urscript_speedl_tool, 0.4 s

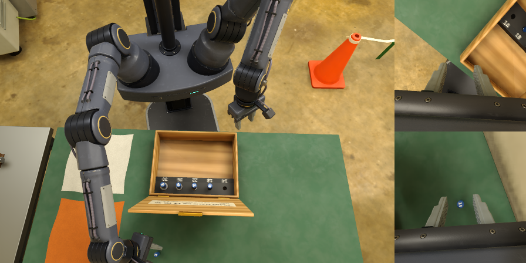R -145 904 -73, 42 90 -13, -30 0 -95, 42. L 156 788 352, 9 99 -14, -83 0 -55, 45. Base. Camera 1002, -1 93 37, 100 1 0

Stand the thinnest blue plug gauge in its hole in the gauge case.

speedl(in_tool([-0.041, 0.005, 0.083, -0.02, -0.02, -0.01]), a=5) # right
rq_move(249) # right
speedl(in_tool([0.000, 0.000, 0.000, 0.00, 0.00, 0.00]), a=5) # left
rq_move(150) # left
set_base([0.000, 0.000, 0.000])
